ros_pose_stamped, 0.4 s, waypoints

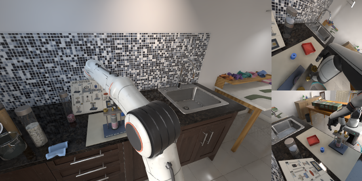R 645 91 197, -2 1 -100, 31 -95 -1, 32, tips 25 30 177, 21 104 178, 9 62 105, -14 57 94, -31 55 85. Camera 31 136 618, 86 -20 -46, -23 -97 0
pose: {position: {x: 0.6446, y: 0.0909, z: 0.1973}, orientation: {x: -0.988, y: -0.155, z: 0.011, w: 0.004}}
gripper: {position: 0.0321}
thumb: {thumb_x: 0.0247, thumb_y: 0.0297, thumb_z: 0.1770}
index: {index_x: 0.0214, index_y: 0.1044, index_z: 0.1783}
middle: {middle_x: 0.0091, middle_y: 0.0616, middle_z: 0.1052}
ring: {ring_x: -0.0141, ring_y: 0.0574, ring_z: 0.0937}
little: {little_x: -0.0305, little_y: 0.0551, little_z: 0.0850}

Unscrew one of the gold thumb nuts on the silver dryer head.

pose: {position: {x: 0.6433, y: 0.0933, z: 0.1963}, orientation: {x: -0.956, y: -0.293, z: 0.008, w: 0.004}}
gripper: {position: 0.0400}
thumb: {thumb_x: 0.0218, thumb_y: 0.0230, thumb_z: 0.1767}
index: {index_x: 0.0207, index_y: 0.1043, index_z: 0.1782}
middle: {middle_x: 0.0089, middle_y: 0.0616, middle_z: 0.1044}
ring: {ring_x: -0.0142, ring_y: 0.0576, ring_z: 0.0939}
little: {little_x: -0.0303, little_y: 0.0551, little_z: 0.0851}
